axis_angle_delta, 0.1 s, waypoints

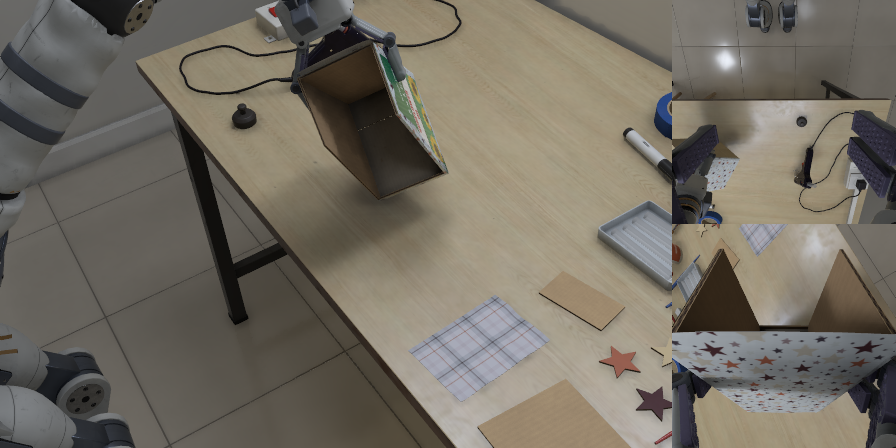R 551 -182 194, 20 -41 -89, -79 47 -39, 104. L 339 59 380, 0 0 -100, 0 100 0, 120. Camera 131 -944 760, 32 67 -67, 86 -51 -10

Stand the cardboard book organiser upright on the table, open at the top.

right position: -1.6 -0.8 -0.1; rotation: -0.68 0.60 0.42 14.5; gripper: 9.0
left position: 0.0 0.0 0.0
